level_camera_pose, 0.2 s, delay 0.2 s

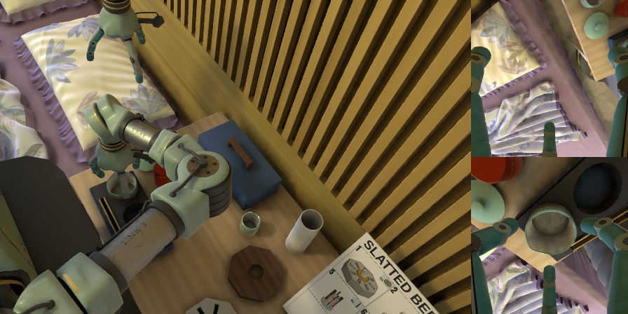R -179 890 527, 0 100 0, -61 0 -79, 84, tips 0 -50 147, 44 26 147, -43 25 147. L -193 718 778, 0 100 0, 57 0 -82, 142, tips 0 82 147, 71 -41 147, -71 -41 147. Camera 1741, 11 82 57, 99 -13 0
R455723382500600500439500421084t500500500i500500500m500500500 L452680444500600500557500418142t500500500i500500500m500500500

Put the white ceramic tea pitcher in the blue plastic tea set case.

R468717381500600500442500418085m500501500
